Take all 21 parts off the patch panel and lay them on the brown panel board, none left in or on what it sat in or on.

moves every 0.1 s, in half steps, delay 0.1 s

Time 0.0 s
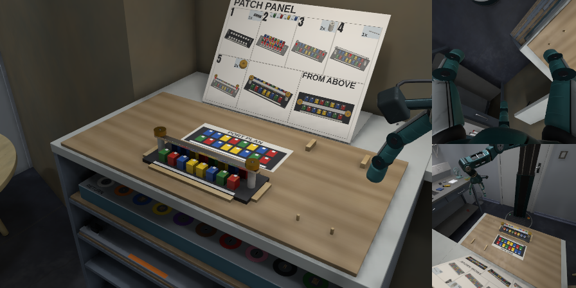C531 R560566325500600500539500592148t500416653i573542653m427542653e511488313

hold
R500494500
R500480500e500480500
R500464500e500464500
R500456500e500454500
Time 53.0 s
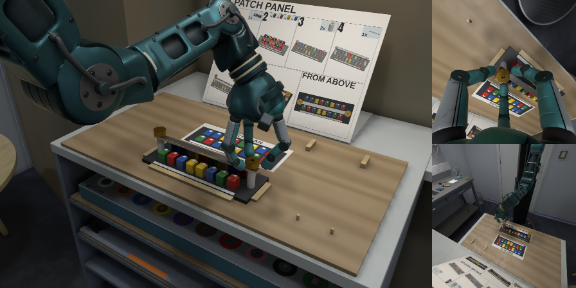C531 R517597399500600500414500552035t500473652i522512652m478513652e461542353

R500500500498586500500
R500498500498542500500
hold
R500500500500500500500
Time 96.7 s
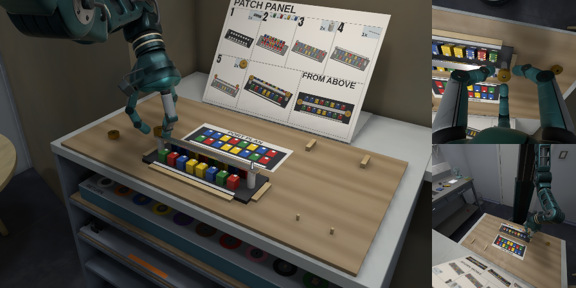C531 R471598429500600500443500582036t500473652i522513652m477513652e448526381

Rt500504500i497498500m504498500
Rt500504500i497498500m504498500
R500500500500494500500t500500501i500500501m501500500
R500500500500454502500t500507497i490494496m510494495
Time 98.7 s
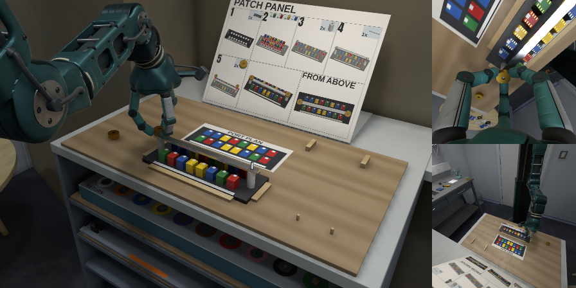C531 R471599429500600501456501410020t500481652i516509651m485509652e445547350

R498496500498546500500
R498494500498586500500t500499500i501501500m499501500
R500496500498606500500t500498500i502501500m498501500
R500498500500610500500t500495500i504503500m495503500
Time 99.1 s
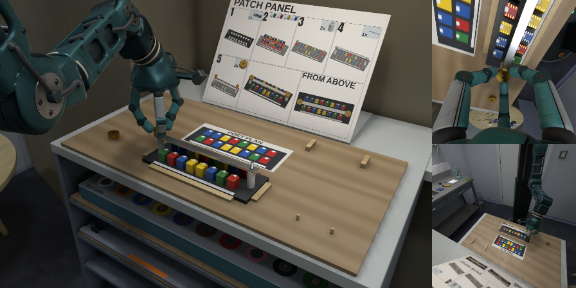C531 R471598429499600500423500437025t500478652i517510652m483510652e443546353

R500500500500612500500t500494499i505503500m495503500
R500500500498612500500t500496500i504502501
R500500500498610500500t500499500m497502500
R500500502498610500500i502501501
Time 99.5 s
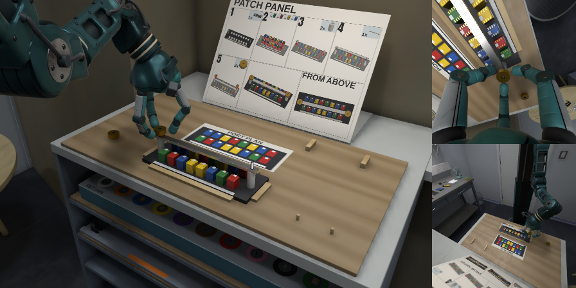C531 R471598429499600501401499514036t500472652i522513652m478513652e443540365

R500500502498610500500
R500498500498604500500
R502498498498568500500
R502498500500528500500
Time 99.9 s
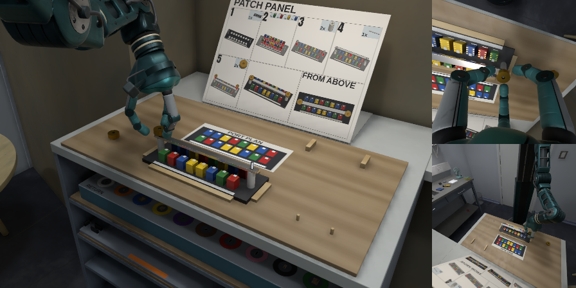C531 R471598429500600500439500579038t500473652i523514653m476514652e447528379

hold
hold
hold
R500500500
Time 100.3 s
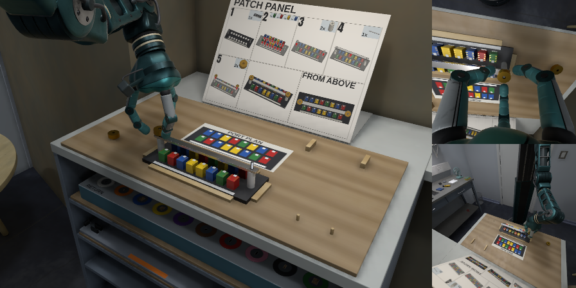C531 R471598429500600500444500583038t500473652i523514653m476514652e448526380

R500502500t500504501i495497500m503498501
R500506500
R500506500t500505500i495497500m504498500
Rt500505500i496498500m505497500
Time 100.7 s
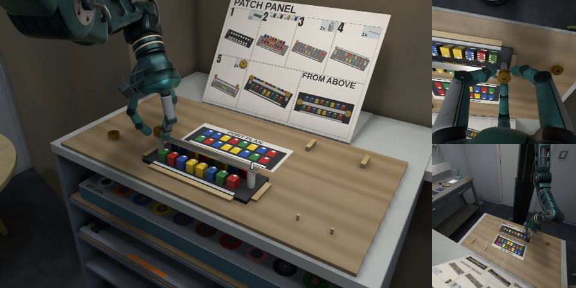C531 R471599429500600500443500582031t500476653i520511653m478512653e448526380

Rt500504499i497498499m504498499
Rt500511495i487492493m513492493
R500500502500478500500t500502499i498499499m502499499
R500500502500436500500t500505498i495497498m506497498
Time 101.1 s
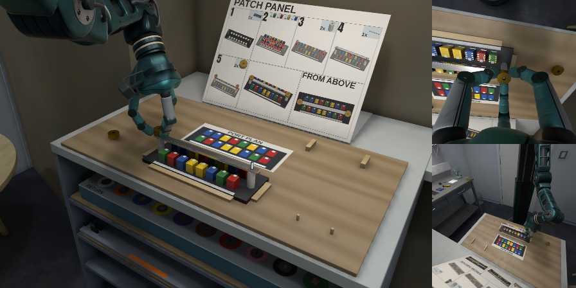C531 R471599429500600500442500581022t500481652i516509652m483510652e448526381

R500500500500402500500t500508497i490494496m510494496
R500500498500390500500t500513494i484491491m515491492
R498500498502388498500t500514493i483490490m516491491
R498500498502388498500t500513494m515491492
